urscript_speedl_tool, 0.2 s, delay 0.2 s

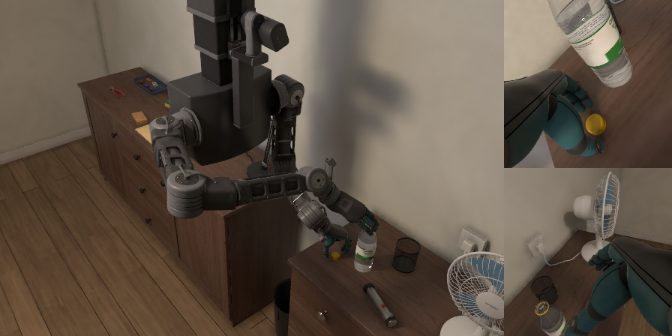R 317 928 1077, 36 82 45, 73 6 -68, 96, tips 15 -12 123, 21 106 124, 4 106 125, -13 107 122. L 298 1223 1219, 0 100 0, -94 0 -34, 54, tips 15 -13 124, 24 -81 126, 6 -81 125, -10 -40 66. Base. Camera 2107, 0 57 82, 100 0 0

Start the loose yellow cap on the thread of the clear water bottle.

speedl(in_tool([0.000, 0.000, 0.000, 0.00, 0.00, 0.00]), a=5) # right
rq_move(0) # right
set_thumb([0.000, 0.000, 0.000]) # right
set_index([0.000, 0.000, 0.000]) # right
set_middle([0.000, 0.000, 0.000]) # right
set_ring([0.000, 0.000, 0.000]) # right
speedl(in_tool([0.007, -0.003, 0.006, 0.00, 0.00, 0.00]), a=5) # left
rq_move(107) # left
set_thumb([0.000, 0.000, 0.000]) # left
set_index([0.000, 0.000, 0.000]) # left
set_middle([0.000, 0.000, 0.000]) # left
set_ring([0.000, 0.000, 0.000]) # left
set_base([0.000, 0.000, 0.00])
